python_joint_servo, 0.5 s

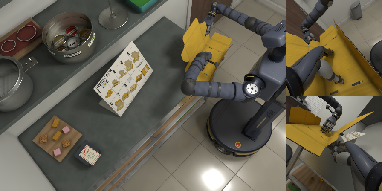R joints 54 31 -32 43 111 -102 -93, 572 -229 813, -12 50 -85, -11 85 52, 0, tips 33 78 95, 29 110 121, 6 40 64, -10 38 59, -22 38 54. L joints 100 36 -116 116 95 -31 -10, 423 19 835, 1 -2 -100, -11 99 -2, 96, tips 15 10 123, 21 -105 125, 4 -107 125, -12 -106 122, -28 -104 102. Torso joints 601. Base. Camera 44 1029 2392, 34 -31 -89, -79 -61 -9
right.servo_j([0.938, 0.534, -0.566, 0.752, 1.935, -1.777, -1.623])
right.gripper.move(0.000)
right.move_thumb(0.033, 0.078, 0.095)
right.move_index(0.029, 0.110, 0.121)
right.move_middle(0.006, 0.040, 0.064)
right.move_ring(-0.010, 0.038, 0.059)
right.move_little(-0.022, 0.038, 0.054)
left.servo_j([1.742, 0.633, -2.017, 2.019, 1.654, -0.538, -0.177])
left.gripper.move(0.096)
left.move_thumb(0.015, 0.010, 0.123)
left.move_index(0.021, -0.105, 0.125)
left.move_middle(0.004, -0.107, 0.125)
left.move_ring(-0.012, -0.106, 0.122)
left.move_little(-0.028, -0.104, 0.102)
torso.move(0.601)
base.move(0.000, 0.000, 0.000)

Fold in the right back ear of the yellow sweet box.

right.servo_j([0.683, 0.720, -0.482, 1.208, 2.048, -1.561, -1.443])
right.move_thumb(0.032, 0.078, 0.094)
right.move_ring(-0.010, 0.038, 0.058)
left.servo_j([1.757, 0.612, -2.037, 2.009, 1.669, -0.543, -0.175])
left.move_thumb(0.015, 0.008, 0.123)
left.move_index(0.021, -0.106, 0.124)
left.move_middle(0.003, -0.109, 0.125)
left.move_ring(-0.012, -0.107, 0.122)
left.move_little(-0.028, -0.105, 0.102)
torso.move(0.598)
